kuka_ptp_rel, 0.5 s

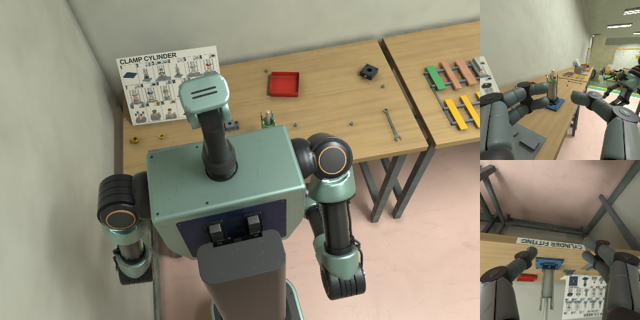R joints -46 -1 122 9 -46 -108, 284 -208 946, 51 12 -85, -23 97 0, 70, tips 0 -44 145, 12 43 147, -12 43 147. L joints -11 11 83 114 -73 -20, 421 94 1080, 37 -92 11, -93 -37 0, 29, tips 0 24 129, 12 -23 131, -12 -23 131. Torso joints 943. Base. Camera -429 -10 2317, 55 -4 -84, -20 -98 -9

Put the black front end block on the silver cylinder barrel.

R: PTP_REL {A1 -0.01, A2 0.10, A3 -0.01, A4 0.06, A5 0.03, A6 0.06}
R: GRIP(69.6)
L: PTP_REL {A1 -0.02, A2 -0.03, A3 0.05, A4 -0.06, A5 0.02, A6 0.02}
L: GRIP(29.0)
SET_base({forward 13.4, left -19.0, turn_left 12.33})
